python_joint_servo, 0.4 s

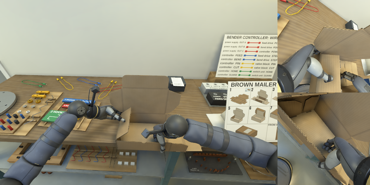R joints 55 39 -72 118 42 -84 60, 458 -99 903, -19 -4 -98, 96 21 -20, 52, tips 15 12 124, 21 78 125, 4 79 125, -12 74 122, -28 76 109. L joints 34 31 -31 97 65 -64 73, 574 75 968, -13 -89 -44, -87 -11 48, 96, tips 16 10 122, 21 -106 124, 4 -106 125, -13 -108 121, -28 -104 102. Torso joints 731. Base. Camera 135 1 1456, 79 -1 -61, -1 -100 0
right.servo_j([0.960, 0.685, -1.256, 2.063, 0.732, -1.474, 1.051])
right.gripper.move(0.052)
right.move_thumb(0.015, 0.012, 0.124)
right.move_index(0.021, 0.078, 0.125)
right.move_middle(0.004, 0.079, 0.125)
right.move_ring(-0.012, 0.074, 0.122)
right.move_little(-0.028, 0.076, 0.109)
left.servo_j([0.590, 0.544, -0.542, 1.688, 1.138, -1.120, 1.267])
left.gripper.move(0.096)
left.move_thumb(0.016, 0.010, 0.122)
left.move_index(0.021, -0.106, 0.124)
left.move_middle(0.004, -0.106, 0.125)
left.move_ring(-0.013, -0.108, 0.121)
left.move_little(-0.028, -0.104, 0.102)
torso.move(0.731)
base.move(0.000, 0.000, 0.000)

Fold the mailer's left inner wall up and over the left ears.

right.servo_j([0.954, 0.680, -1.267, 2.042, 0.742, -1.479, 1.042])
right.gripper.move(0.051)
right.move_thumb(0.015, 0.013, 0.124)
right.move_index(0.021, 0.079, 0.125)
left.servo_j([0.422, 0.512, -0.538, 1.856, 0.728, -0.943, 1.527])
left.move_thumb(0.018, 0.008, 0.122)
left.move_index(0.020, -0.104, 0.123)
left.move_ring(-0.013, -0.107, 0.121)
left.move_little(-0.028, -0.105, 0.102)
